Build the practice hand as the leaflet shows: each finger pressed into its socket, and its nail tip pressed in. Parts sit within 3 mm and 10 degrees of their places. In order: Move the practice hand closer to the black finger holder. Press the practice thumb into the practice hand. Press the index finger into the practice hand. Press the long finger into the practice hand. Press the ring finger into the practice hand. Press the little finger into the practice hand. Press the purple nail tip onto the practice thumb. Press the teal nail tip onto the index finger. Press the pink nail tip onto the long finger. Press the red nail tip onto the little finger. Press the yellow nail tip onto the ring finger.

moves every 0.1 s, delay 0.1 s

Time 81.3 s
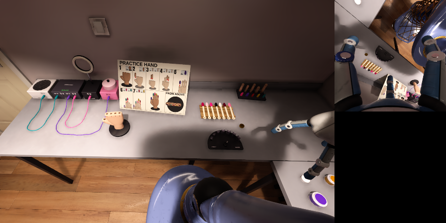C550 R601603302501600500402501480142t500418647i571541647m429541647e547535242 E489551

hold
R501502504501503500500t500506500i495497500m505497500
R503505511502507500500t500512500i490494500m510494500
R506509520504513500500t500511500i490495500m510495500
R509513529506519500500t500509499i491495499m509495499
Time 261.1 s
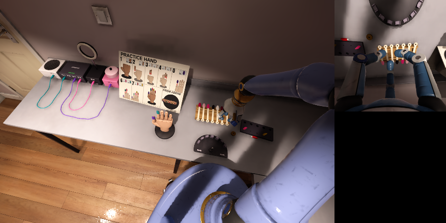C559 R577667344500600503430498571024t500480647i517510647m483510647e579546285 E533559

R557530500499503499500
R551527500499502499500e530527505
R541521500499502499500
R531515500
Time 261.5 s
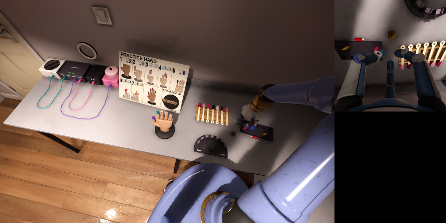C559 R602680344499600500432500574024t500480647i517510647m483510647e594559288 E533559

R520510500500501499500
R512506500
R505503500
hold
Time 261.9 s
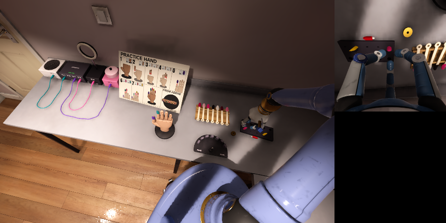C559 R612686344500600499434501575024t500480647i517510647m483510647e599564289 E533559

hold
hold
hold
R500509500500501500500
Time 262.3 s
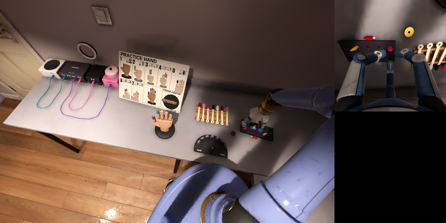C559 R613686344500600499434501575024t500480647i517510647m483510647e599564289 E533559

R500518500
R500518500
R499512499
R499506499
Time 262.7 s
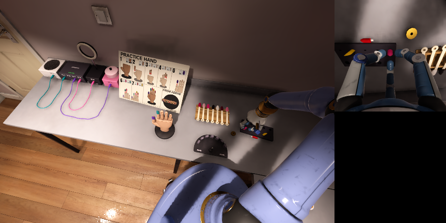C559 R612692344500600499434501575024t500480647i517510647m483510647e600568291 E533559

hold
hold
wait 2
Rt500506500i496498500m505497500
hold
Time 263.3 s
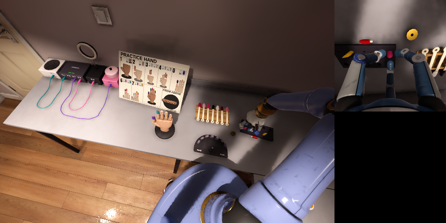C559 R612693344500600499434501575023t500480647i517510647m483510647e600569292 E533559

Rt500506500i495498500m505497500
Rt500506500i495497500m505497500
Rt500506500i495497500m505497500
Rt500506500i495497500m505497500
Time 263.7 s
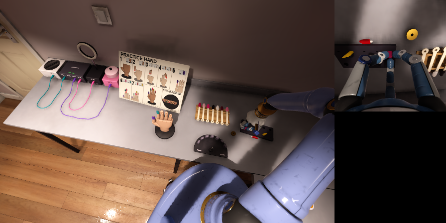C559 R612693344500600499434501575009t500489647i512507647m489506647e600569292 E533559

Rt500506500i495497500m505497500
Rt500501499i497498499m501499499
Rt500504497i495497497m506497496
Rt500506496i492496495m509495494
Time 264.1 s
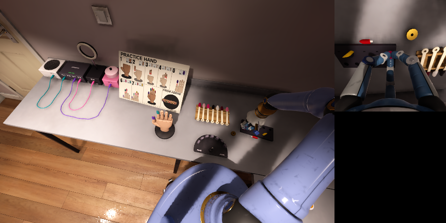C559 R612693344500600499434501575002t500492647i509505647m492505648e600569292 E533559

Ri493496496
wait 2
Rt500509496i490494494m512493493
R500498500t500513493i485492490m517490489
R500491500
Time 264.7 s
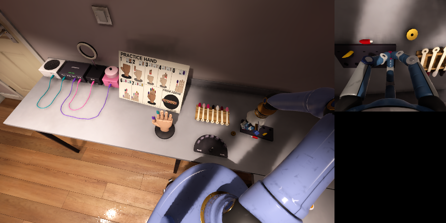C559 R612693344500600499434501575000t500493647i508504647m493504647e600569292 E533559

R500482499i485491490
R498470499
R492461499i485492490
R474461499501499500500
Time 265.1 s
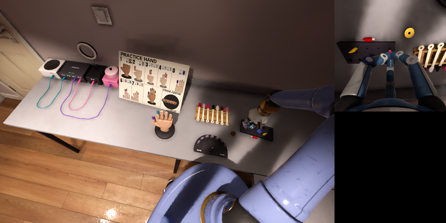C559 R612685343500600500434501575000t500494646i507504646m493504647e599564289 E533559

R455464499501498500500
R447467500501497500500
R444469500501497500500
R443470499501497500500
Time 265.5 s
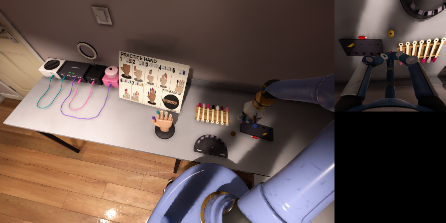C559 R596669343501600502432499574000t500494646i507504646m493504647e588550283 E533559

R442470499501497501500
R442469500501497501500
R442469501502498500500
R443469500502498500500
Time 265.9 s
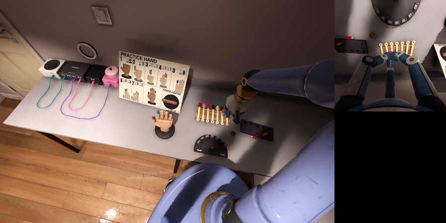C559 R570656342502600504429498570000t500494646i507504646m493504647e573540278 E533559

R444468499501497500500
R445468499501497501500
R445469499501497501500
R444470499501497500500
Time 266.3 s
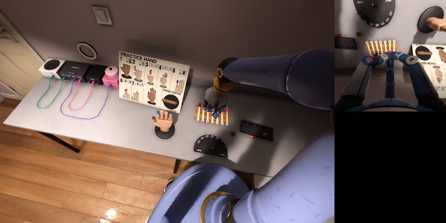C559 R546641342502600508427497568000t500494646i507504646m493504647e561534271 E533559

R441472500502497500500
R438480499502497500500
R438490497501497500500
R442502498501497500500
